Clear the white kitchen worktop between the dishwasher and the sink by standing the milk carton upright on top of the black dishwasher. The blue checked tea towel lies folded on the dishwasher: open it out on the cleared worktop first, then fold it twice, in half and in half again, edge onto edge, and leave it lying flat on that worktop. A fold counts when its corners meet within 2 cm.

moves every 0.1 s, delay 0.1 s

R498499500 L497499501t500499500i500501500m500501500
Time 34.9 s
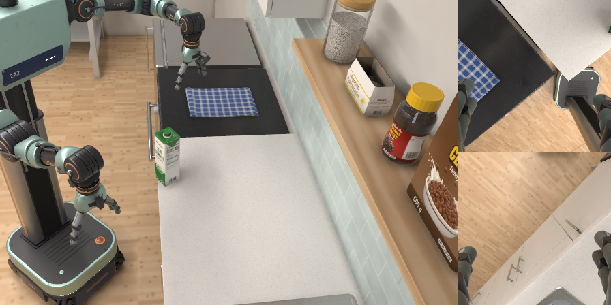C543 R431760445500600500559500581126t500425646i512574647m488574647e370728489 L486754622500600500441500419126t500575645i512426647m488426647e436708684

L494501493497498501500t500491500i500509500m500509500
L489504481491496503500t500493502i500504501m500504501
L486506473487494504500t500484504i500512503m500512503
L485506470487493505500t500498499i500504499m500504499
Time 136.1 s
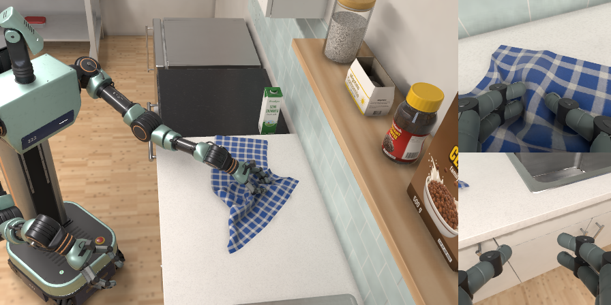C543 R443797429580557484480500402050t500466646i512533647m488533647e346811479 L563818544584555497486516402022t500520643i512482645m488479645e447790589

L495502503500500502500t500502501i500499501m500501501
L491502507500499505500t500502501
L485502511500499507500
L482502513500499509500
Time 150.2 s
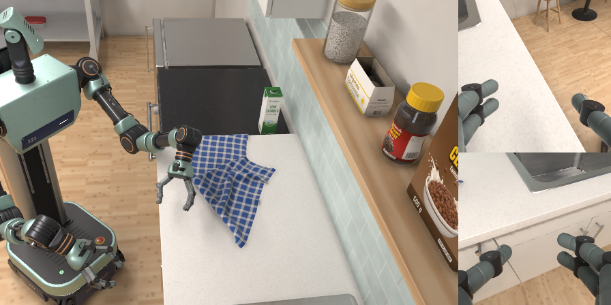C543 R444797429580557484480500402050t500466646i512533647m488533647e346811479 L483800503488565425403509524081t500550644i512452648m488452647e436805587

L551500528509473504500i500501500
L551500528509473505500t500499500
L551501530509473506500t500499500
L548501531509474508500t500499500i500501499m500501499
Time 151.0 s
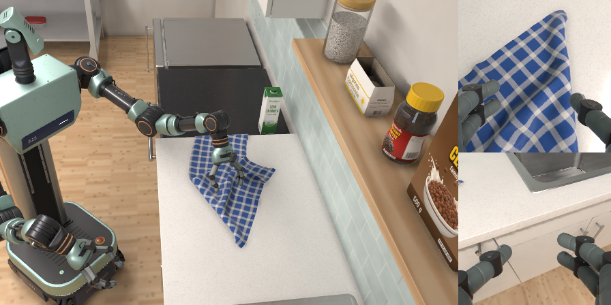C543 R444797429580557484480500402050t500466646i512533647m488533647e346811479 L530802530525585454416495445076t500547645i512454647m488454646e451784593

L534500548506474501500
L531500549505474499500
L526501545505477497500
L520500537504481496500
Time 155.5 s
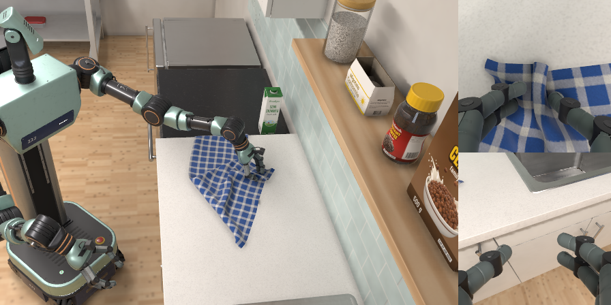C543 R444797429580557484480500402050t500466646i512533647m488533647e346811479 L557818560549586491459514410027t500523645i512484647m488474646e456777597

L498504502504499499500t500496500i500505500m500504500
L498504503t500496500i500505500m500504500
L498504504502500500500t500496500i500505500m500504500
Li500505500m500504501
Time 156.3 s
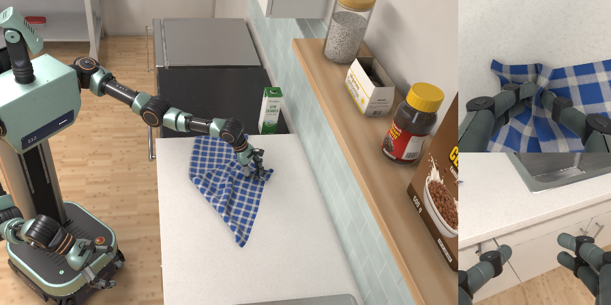C543 R443797429580557484480500402050t500466646i512533647m488533647e346811479 L557818560551586495459519411009t500515645i512494647m488483647e455777596

L498500503t500495500m500506500
L498499502t500495500m500505500
Lt500495500i500503500m500505500
L498499501t500494500m500506500
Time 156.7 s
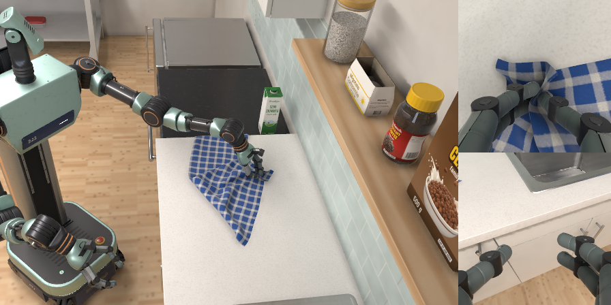C543 R444797429580557484480500402050t500466646i512533647m488533647e346811479 L557818560551586495459519411002t500512646i512497647m488489647e455777596

Lt500493499m500506499
Lt500497499m500507500
Lm500507499
Lm500508499
L497499500t500490496i500508496m500508496
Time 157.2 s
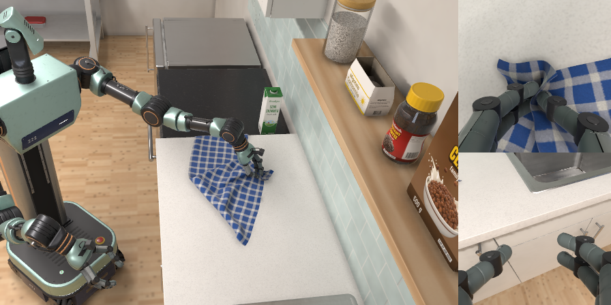C543 R444797429580557484480500402050t500466646i512533647m488533647e346811479 L557817561551586495459519411000t500511647i512497648m488492648e455776596

L496495500t500478489i500517491m500516492
L495488499t500468480i500525485m500523486
L493480498t500471483i500523487m500520489
L491477498t500478488i500518490m500514492
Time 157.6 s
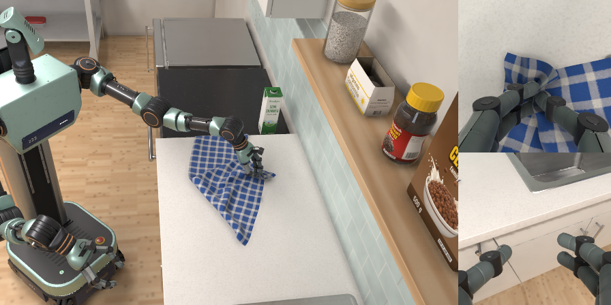C543 R444797429580558484480500402050t500466646i512533647m488533647e346811479 L556814560550586495459519411000t500509646i512497648m488496646e455777596

L490476498t500482491i500515492m500511495
L491476497
L492476497
L493480498
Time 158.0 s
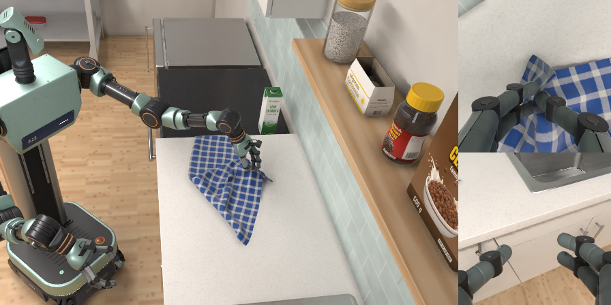C543 R444797429580557484480500402050t500466646i512533647m488533647e346811479 L553804558551586495459519411000t500510646i512496648m488495646e454778595

L494485499
L496491500
hold
hold
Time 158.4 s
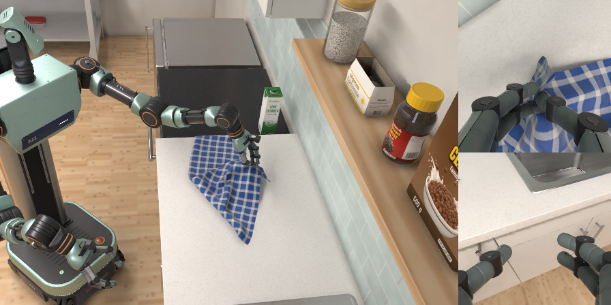C543 R444797429580557484480500402050t500466646i512533647m488533647e346811479 L551799557551586495459519411000t500510646i512496648m488495646e454776594

hold
hold
L498499501
hold
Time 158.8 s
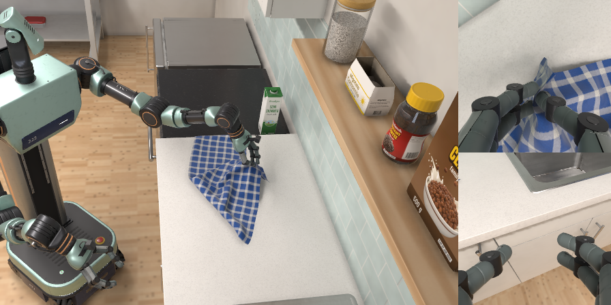C543 R444797429580557484480500402050t500466646i512533647m488533647e346811479 L551799557551586495459519411000t500510646i512496648m488495646e454776594

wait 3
L496497498499502500500
L493495494498504501500
L488491490497506502500
L484488485495509502500
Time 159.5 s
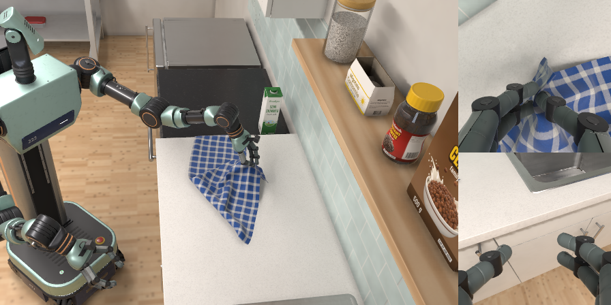C543 R444797429580557484480500402050t500466646i512533647m488533647e346811479 L550798556550586493456518412000t500510646i512496648m488495646e454777594

L481486480494512503500
L478484477493514504500
L476484475493515504500
L475486475493515503500t500480490i500517491m500513493
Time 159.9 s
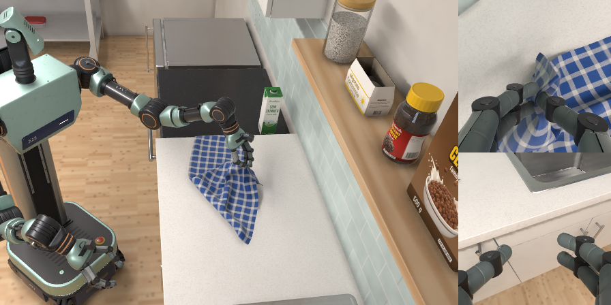C543 R444797429580557484480500402050t500466646i512533647m488533647e346811479 L542793547543587477441508419000t500510646i512496648m488495647e454778594

L472486474494516501500t500482491i500516492m500512494
L470488475495515500500t500480490m500513493
L468489474494516499500t500482491m500512494
L467490474495516498500
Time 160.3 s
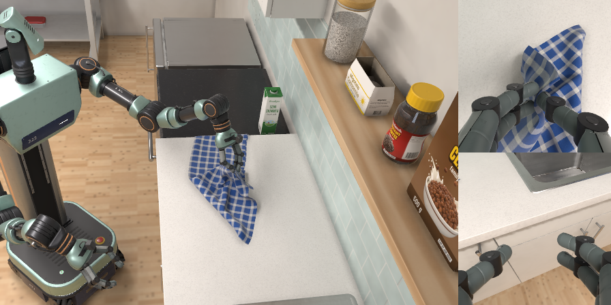C543 R444797429580557484480500402050t500466646i512533647m488533647e346811479 L530787535534585461424500435000t500509646i512496648m488495647e452781592

L467492475495516497500t500481491i500517492m500514494
L466493473495517497500i500516492m500513494
L466496474495517498500i500517492m500514494
L465500475495517498500t500482491i500516492m500513494
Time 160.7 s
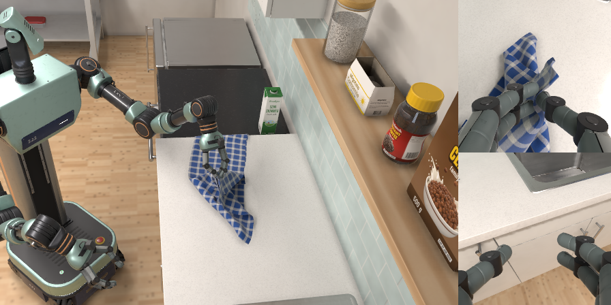C543 R444797429580557484480500402050t500466646i512533647m488533647e346811479 L515784523526580447410500456000t500509646i512496648m488494647e448786588

L466503476495516499500
L466506476494516499500
L465507477494517499500
L465509477494517499500
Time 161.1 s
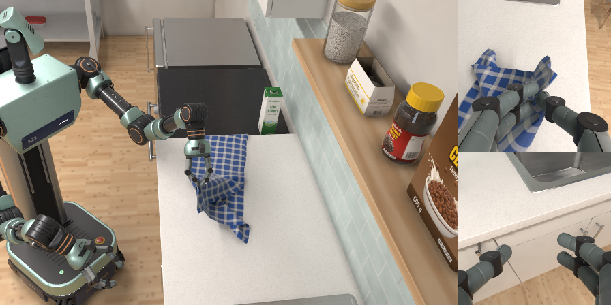C543 R444797429580557484480500402050t500466646i512533647m488533647e346811479 L500785511514575436402500479000t500509646i512496648m488494647e443792585

L469511479494515500500
L471514481494514500500
L472517483494513500500
L473520484494512501500
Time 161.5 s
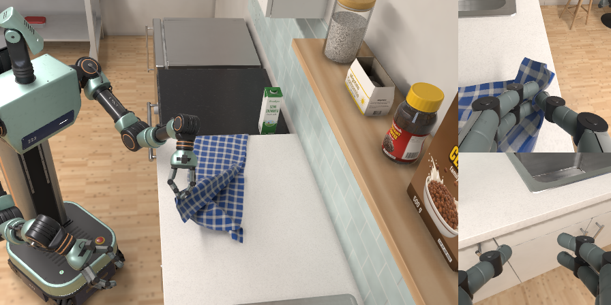C543 R444797429580557484480500402050t500466646i512533647m488533647e346811479 L485790501498569428400500503000t500509646i512496648m488494647e437799582

L475520485495511501500
L477520485495510501500
L480520487496510501500
L484520490497509500500
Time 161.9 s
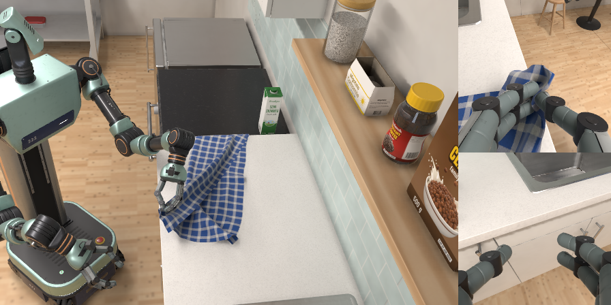C543 R444797429580557484480500402050t500466646i512533647m488533647e346811479 L474799494484563424402500520000t500509646i512496648m488494647e430805580

L486520492498507500500
L488520493500506500500
L490516494500505500500
L492513496500504500500
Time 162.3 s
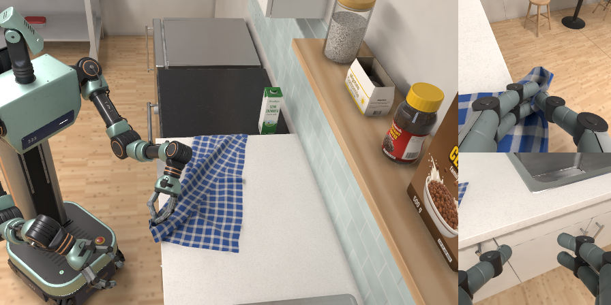C543 R444797429580557484480500402050t500466646i512533647m488533647e346811479 L468809489475561425405500532000t500509646i512496648m488494647e427807579

L494510498500503500500
L496506499500502500500
hold
hold
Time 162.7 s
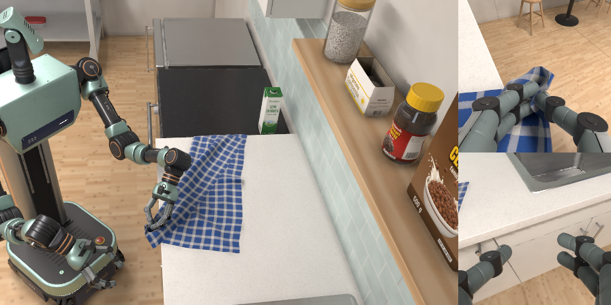C543 R444797429580557484480500402050t500466646i512533647m488533647e346811479 L465814488471561426407500536000t500509646i512496648m488494647e425808579

hold
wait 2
L499499501500501500500t500483492i500515492m500512494
L499500501499501500500t500488495i500510495m500508496
L498501501499502500500t500500498i500497497m500498498
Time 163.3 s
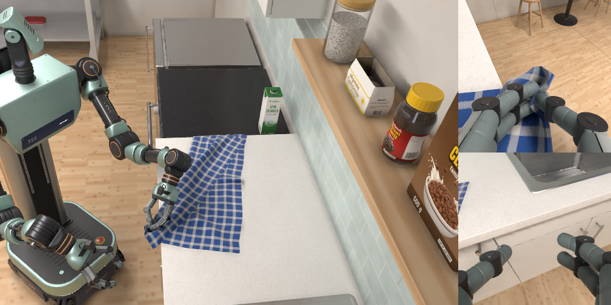C543 R444797429580557484480500402050t500466646i512533647m488533647e346811479 L465814488471561427407500537000t500509646i512496648m488494647e426808579

L498501501499502500500t500501499i500496498m500498499
L498501501499502501500t500511500i500487499m500489500
L497502502499503501500t500506501i500491500m500494501
L497502502498503500500t500511500i500487500m500488500
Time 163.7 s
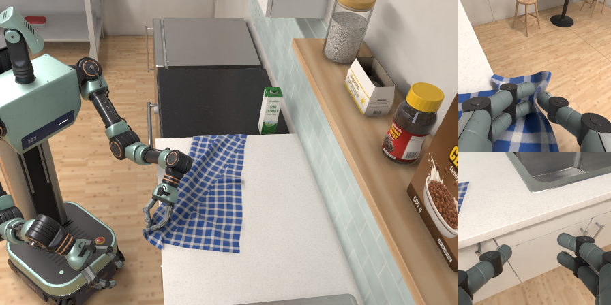C543 R444797429580557484480500402050t500466646i512533647m488533647e346811479 L464815488468560427408500540008t500514645i512489646m488488646e426808579

L497502501498503500500t500503500i500496500m500496500
L495502501498503501500t500510500i500490500m500490500
L493501502498504501500t500504500i500496500m500496500
L488503503498506502500t500511500i500489500m500489500
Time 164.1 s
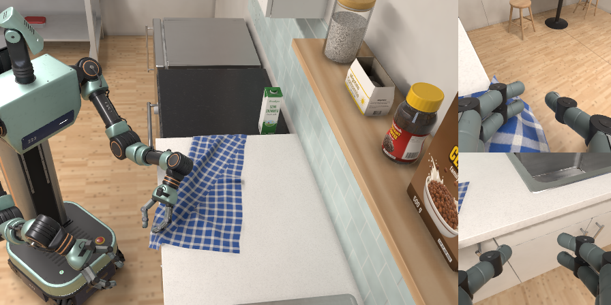C543 R444797429580557484480500402050t500466646i512533647m488533647e346811479 L462816488464558427410500544026t500522646i512479646m488479647e426808580

L484504503497508502500t500503500i500497500m500497500
L479504503496510503500t500509500i500490500m500490500
L478504503495511503500i500493500
L477503504495512503500m500494500
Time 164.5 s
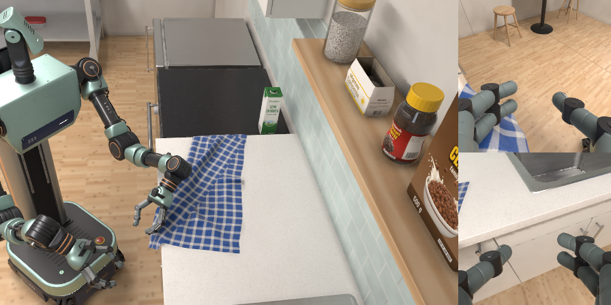C543 R444797429580557484480500402050t500466646i512533647m488533647e346811479 L455818489453553429417500556042t500530646i512471647m488471647e425810580

L478501505496512503500t500503500
L480497505497511503500t500505500i500496500m500496500
L483493505497511502500t500504500
L488485505498508502500t500508500i500492500m500492500
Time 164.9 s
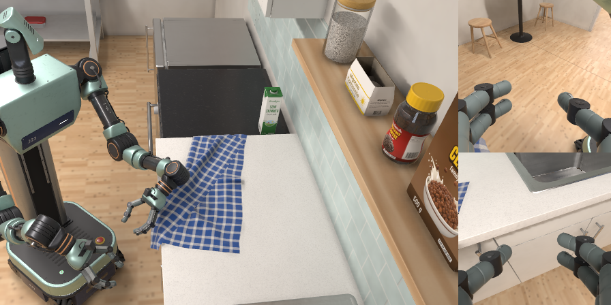C543 R444797429580557484480500402050t500466646i512533647m488533647e346811479 L445818491438546436428500569053t500536646i512466646m488466647e423811580

L494478504499504501500t500503500i500496500m500496500
L499474504499502500500t500506500i500493500m500493500
L501473503
L501478503
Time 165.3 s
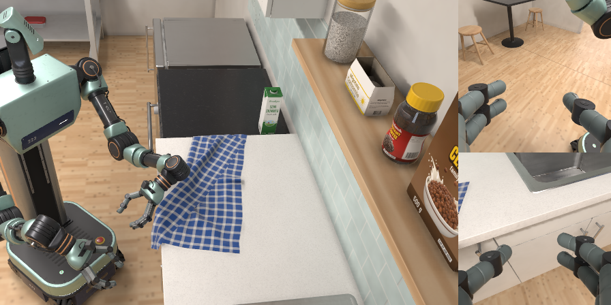C543 R444797429580557484480500402050t500466646i512533647m488533647e346811479 L443809492434544439432500574065t500541646i512459647m488459647e424808578

L501486503
L501493502
L500497501
hold
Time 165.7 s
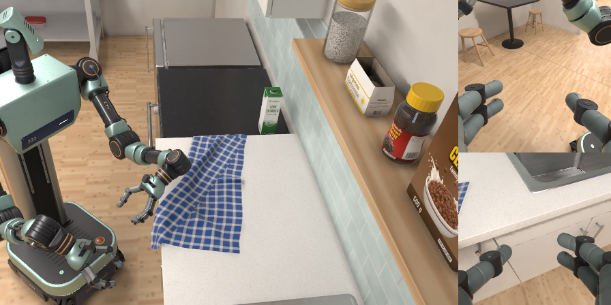C543 R444797429580557484480500402050t500466646i512533647m488533647e346811479 L444804492434544439432500574069t500544646i512457647m488457647e426806577

hold
L503498502501497499500t500505500i500496500m500496500
Rt500501500i500499500m500499500 L508497502503493498500
L514496503506488496500t500510500i500491500m500491500
L520494504508484495500
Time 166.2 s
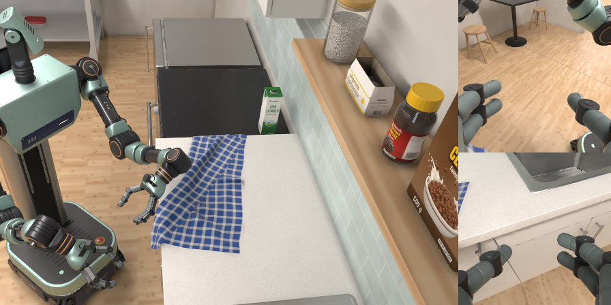C543 R444797429580557484480500402050t500466646i512533647m488533647e346811479 L446803492438547437429500570075t500547646i512455647m488455647e426806578

L526493506510479494500i500494500
L531493507511475494500
R501499504500499500500 L534495509511473495500
R503499507499497501500 L535497511510473497500
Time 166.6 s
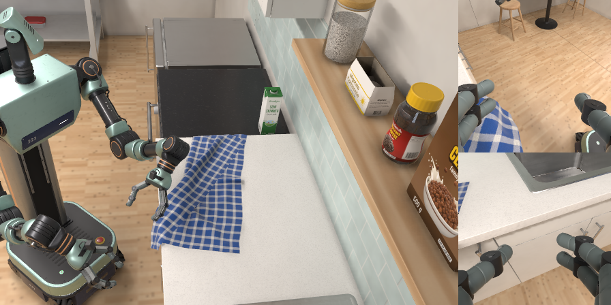C543 R444797429580557484480500402049t500467646i512532647m488532647e346811479 L458801494464561430410498545089t500554646i512447647m488448647e426807579

R506499513499494504500 L536499513509472498500m500499500
R510500518499491506500 L535499515508471498500
R514500524499488507500 L535500517507471499500
R515500528499486508500 L535501519507471500500
